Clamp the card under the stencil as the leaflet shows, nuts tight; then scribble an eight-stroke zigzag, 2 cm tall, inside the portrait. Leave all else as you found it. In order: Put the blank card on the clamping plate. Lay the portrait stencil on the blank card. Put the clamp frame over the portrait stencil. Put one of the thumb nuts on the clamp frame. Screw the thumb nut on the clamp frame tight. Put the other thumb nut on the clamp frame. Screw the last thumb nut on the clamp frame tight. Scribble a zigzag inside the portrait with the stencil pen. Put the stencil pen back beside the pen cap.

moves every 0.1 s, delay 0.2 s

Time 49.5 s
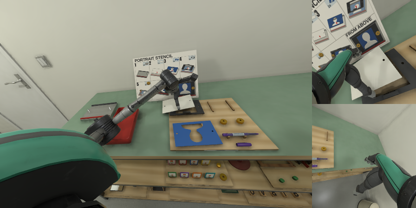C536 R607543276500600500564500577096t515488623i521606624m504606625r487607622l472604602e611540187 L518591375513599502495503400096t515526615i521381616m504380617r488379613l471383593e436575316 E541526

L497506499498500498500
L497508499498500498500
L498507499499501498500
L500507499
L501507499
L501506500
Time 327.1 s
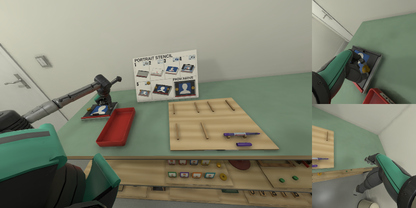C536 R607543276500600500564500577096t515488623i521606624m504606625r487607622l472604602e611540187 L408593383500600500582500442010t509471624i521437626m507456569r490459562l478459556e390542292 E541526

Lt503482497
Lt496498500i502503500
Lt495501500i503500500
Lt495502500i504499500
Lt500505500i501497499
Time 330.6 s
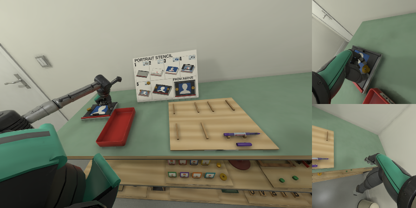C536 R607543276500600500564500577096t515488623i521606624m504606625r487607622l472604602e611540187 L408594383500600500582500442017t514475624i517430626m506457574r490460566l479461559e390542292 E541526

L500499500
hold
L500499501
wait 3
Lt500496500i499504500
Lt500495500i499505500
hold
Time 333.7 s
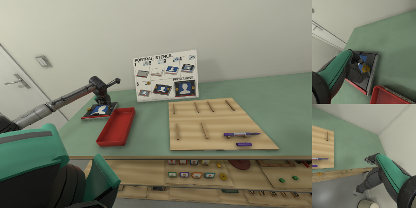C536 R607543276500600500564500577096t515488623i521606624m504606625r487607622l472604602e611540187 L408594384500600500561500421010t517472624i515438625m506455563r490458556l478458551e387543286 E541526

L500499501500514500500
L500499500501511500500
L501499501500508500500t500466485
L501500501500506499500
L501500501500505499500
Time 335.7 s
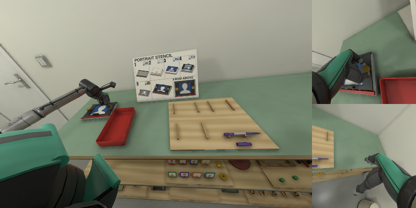C536 R607542276500600500564500577096t515488623i521606624m504606625r487607622l472604602e611540188 L408593383499600500528500404010t517471624i516437625m506455563r490458556l478458551e384543280 E541526

hold
hold
hold
L500500500500508500500t498466486i506533484
L501500500500514500500
L500499500500511500500
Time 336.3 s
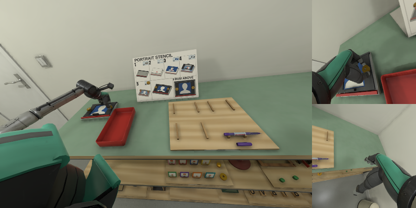C536 R607542275500600500564500577096t515488623i521606624m504606625r487607622l472604602e611540187 L408593383499600500518500402010t517471624i516437625m506455563r490458556l478458551e384543278 E541526

hold
hold
L500500500500505500500
L500500500500508500500
L500500500500507500500
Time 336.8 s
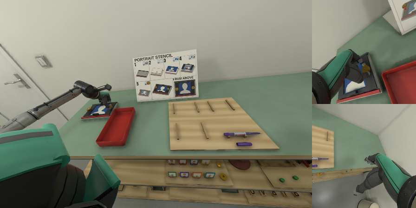C536 R607542275500600500564500577096t515488623i521606624m504606625r487607622l472604602e611540187 L408593383499600500509500400010t517471624i515437625m506455563r490458556l478458551e384543278 E541526

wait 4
Lt497466485
L500501500
hold
hold
L500501500500507500500e500505499
L501500500500513500500
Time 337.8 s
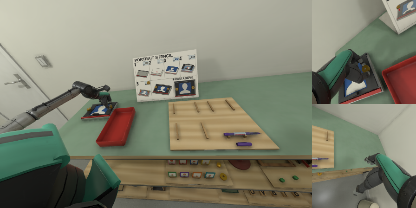C536 R607542275500600500564500577096t515488623i521606624m504606625r487607622l472604602e611540188 L408593384499600500502500400010t517471624i515437625m506455563r490458556l478458551e384543278 E541526

L501500500500511499500
hold
L500500500500502500500t496466485
hold
hold
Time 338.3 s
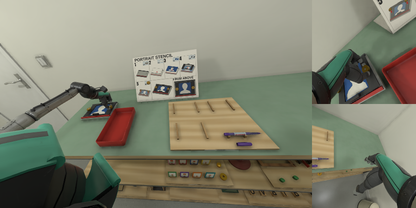C536 R607542275500600500564500577096t515488623i521606624m504606625r487607622l472604602e611540188 L408593384500600500490500400010t517471624i515437625m506455563r490458556l478458551e384545277 E541526

L500500500500505500500
L500500499500508500500
hold
hold
hold
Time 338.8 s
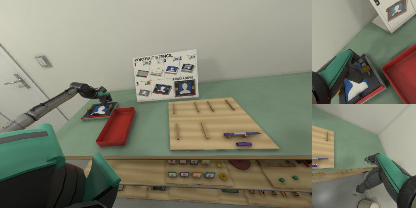C536 R607542276500600500564500577096t515488623i521606624m504606625r487607622l472604602e611540188 L408593383499600500483500401010t517471624i515437625m506455563r490458556l478458551e384545277 E541526

L500500500500505500500t495467485
L500500500500509500500
hold
hold
hold
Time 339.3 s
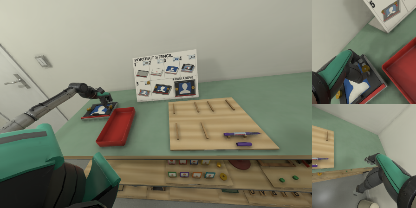C536 R607542275500600500564500577096t515488623i521606624m504606625r487607622l472604602e611540188 L408593383499600501476500403010t517471624i515437625m506455563r490458556l478458551e384545278 E541526

Lt496482495i503518494
Lt501500500i500501500
Lt500501500i500499500
Lt500501500i500499500
Lt499502500i500499500
Lt499503500i500497500m500500501r500501501l500500501
Lt499508500i500491500m500501505r500501505l500501504
Lt498508500i500491500m500502507r500501505l501502505
L500500500i500492500m500502508r500501505l501502506
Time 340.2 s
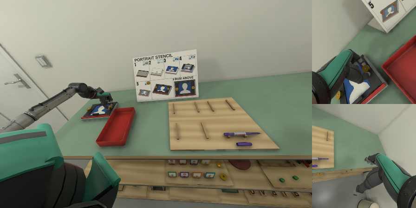C536 R607542275500600500564500577096t515488623i521606624m504606625r487607622l472604602e611540188 L408593383499600501476500403017t517476624i515432626m506456564r490458558l478459552e384545278 E541526

Lm500500506r500501505
Lm500499504r500501504l501500503
Lm500499503l501500502
hold
Lr500500501
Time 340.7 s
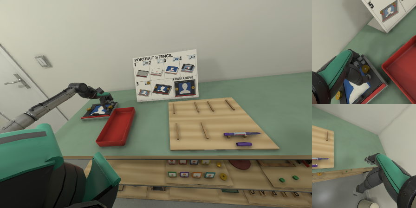C536 R607542275500600500564500577096t515488623i521606624m504606625r487607622l472604602e611540188 L408593383499600501476500403027t515482624i515424626m506457573r490460565l479461559e384545278 E541526

hold
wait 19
L502484499t500497500i500503500
L506470497t500495500i500505500
L521466491t500495500i500505500
L536475484499499500500t500495500i500506500e499500497
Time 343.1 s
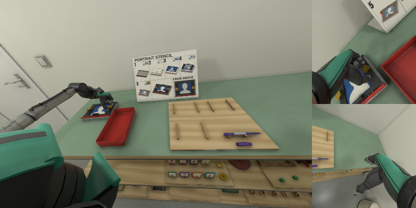C536 R607542276500600500564500577096t515488623i521606624m504606625r487607622l472604602e611540188 L409590383499600501476501403025t515481624i515425626m506456574r490460566l479461559e384544277 E541526

L547486479t500496500
L551495477500499500500t500494499i500507499
L553500476500498500500t501482495i502519494m500500497r500500497l500500498
L553501476t500498499i500503499m499500500r499500500l500501500e502500506
L554501476499499499500t499504501i499495501l500500501
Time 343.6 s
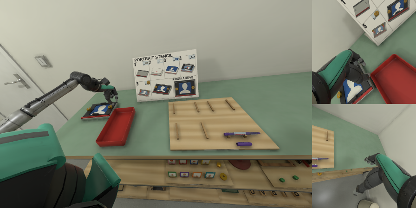C536 R607542276500600500564500577096t515488623i521606624m504606625r487607622l472604602e611540188 L431581373499600501478501402008t515470623i516438624m507456574r490460566l479461559e383543276 E541526

L555501477499499499500t499509503m500500502r500500502l500500501
L554500477500498500500
L554499476500498500500
L555498476
L555498476499499499500
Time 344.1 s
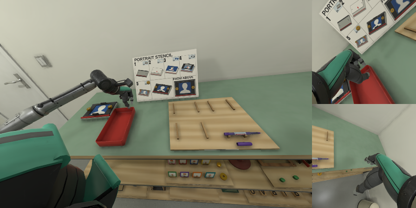C536 R607542275500600500564500577096t515488623i521606624m504606625r487607622l472604602e611540188 L456581363499600501481501402014t515474625i515433625m506456575r490460566l479461560e386541285 E541526

L554498477500498500500
L553499477500498500500
L553500477
L553500477499499499500
L553500477499498500500e544493541
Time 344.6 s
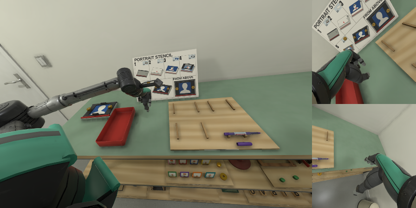C536 R607542275500600500564500577096t515488623i521606624m504606625r487607622l472604602e611540188 L483581351500600501483500401014t515474625i515433625m506456575r490460566l479461559e398538304 E541526

L553501477500498500500e549490538
L553500477
L553501475500499500500
L554500474500498500500
L554500474e563493519
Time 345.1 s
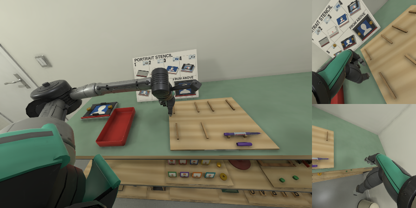C536 R607542275500600500564500577096t515488623i521606624m504606625r487607622l472604602e611540188 L513581338500600500486500401014t515474625i515433625m506456575r490460566l479461559e424534322 E541526

L554500475500498500500e563492513
L554500476
L553501476500498499500
L552500476
L551499478500499499500e557498491
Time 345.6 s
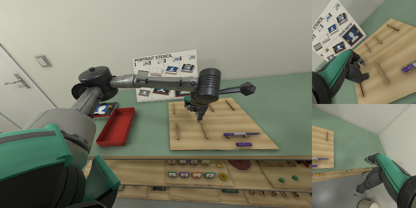C536 R607543275500600500564500577096t515488623i521606624m504606625r487607622l472604602e611540188 L538582327499600500489500401014t515474625i515433625m506456575r490460566l479461559e456532328 E541526

L550499479500499500500e555496487
L546500481500498500500
L539502483
L527509488
L514515493
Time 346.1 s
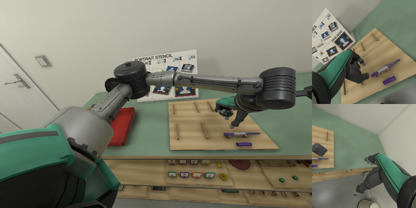C536 R607543275500600500564500577096t515488623i521606624m504606625r487607622l472604602e611540188 L562582317499600500492500400014t515474625i515433625m506456575r490460566l479461559e483531322 E541526

L505514497
L501508499500500499500
L499504500
hold
hold
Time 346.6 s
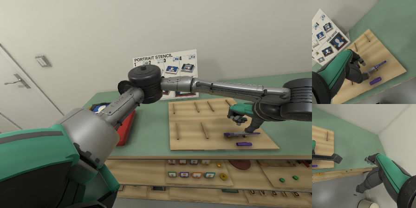C536 R607542275500600500564500577096t515488623i521606624m504606625r487607622l472604602e611540187 L568587314500600500492500400014t515474625i515433625m506456575r490460566l479461559e487534320 E541526

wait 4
L499499500
hold
hold
hold
L500505501
L500510501
L499513500
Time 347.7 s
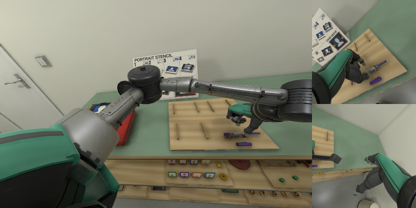C536 R607542275500600500564500577096t515488623i521606624m504606625r487607622l472604602e611540187 L568588314500600500492500400014t515474625i515433625m506456575r490460566l479461559e486534320 E541526

L499513499e500503500
L499513499
L499511500
L500508500
L500504500
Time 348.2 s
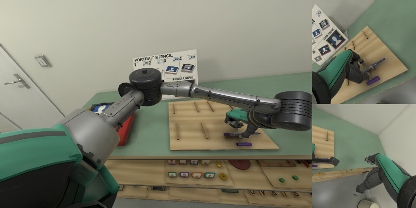C536 R607542275500600500564500577096t515488623i521606624m504606625r487607622l472604602e611540187 L567594314500600500492500400014t515474625i515433625m506456575r490460566l479461559e486537320 E541526

L500501500
hold
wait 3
Lt500493500i500504500
hold
Li500505500
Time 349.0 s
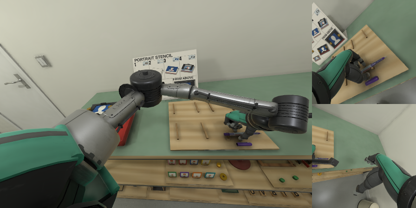C536 R607542276500600500564500577096t515488623i521606624m504606625r487607622l472604602e611540187 L567595314500600500492500400013t515473625i515433625m506456575r490460566l479461559e486538320 E541526

L500500500t500494500i500505500
Lt500495500i500505500
Lt500499500i500505500
Li500505500
Li501505500
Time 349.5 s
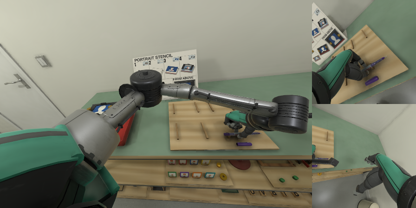C536 R607542275500600500564500577096t515488623i521606624m504606625r487607622l472604602e611540187 L568595314500600500492500400002t515466625i516441626m506456575r490460566l479461559e486538320 E541526

Lt501493498i501503499m500500499r500500499
Lt501492498m500500497r500500498l500500498
Lt500491498i500503498r500500497
Lt500493499i500504499m500500497r500500497l501500497
Lm500500497l501499498
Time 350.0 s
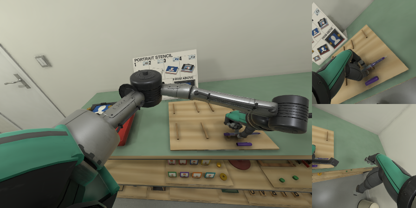C536 R607542275500600500564500577096t515488623i521606624m504606625r487607622l472604602e611540187 L568596314500600500492500400001t515465625i516442625m506456572r490460564l478461558e486538320 E541526

Lt501492498i501506498m500500498r500499498
Lt502485495i502513495m500500498l500499499
Lt503478492i504519492m500500497r500499498l500500498
Lt503476490i504521491r500500497l500500498
L500499500m500500497l500500498
L500495501m500500497r500500497l500499498
